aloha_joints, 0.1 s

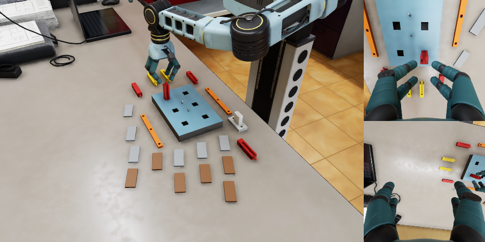R joints 102 82 -79 116 -79 109 126, 382 -360 313, 0 0 -100, 0 100 0, 112, tips 19 -66 131, 19 66 131, -19 66 131, -19 -66 131. L joints 76 3 -88 83 -104 90 70, 421 -72 115, 0 0 -100, 99 -17 0, 26, tips 18 21 131, 19 -21 131, -19 -21 131, -19 21 131. Torso joints 674. Camera 869 690 680, -42 -62 -66, -82 58 -2
[1.323, 0.054, -1.536, 1.446, -1.820, 1.563, 1.217, 0.24, 0.018, 0.021, 0.131, 0.019, -0.021, 0.131, -0.019, -0.021, 0.131, -0.019, 0.021, 0.131, 1.772, 1.437, -1.385, 2.029, -1.370, 1.901, 2.200, 1.00, 0.019, -0.066, 0.131, 0.019, 0.066, 0.131, -0.019, 0.066, 0.131, -0.019, -0.066, 0.131, 0.674]

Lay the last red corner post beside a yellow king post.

[1.288, 0.051, -1.568, 1.426, -1.850, 1.521, 1.210, 0.16, 0.018, 0.018, 0.130, 0.019, -0.016, 0.130, -0.019, -0.016, 0.130, -0.019, 0.015, 0.130, 1.772, 1.437, -1.385, 2.030, -1.370, 1.901, 2.200, 1.00, 0.019, -0.066, 0.131, 0.019, 0.066, 0.131, -0.019, 0.066, 0.131, -0.019, -0.066, 0.131, 0.674]
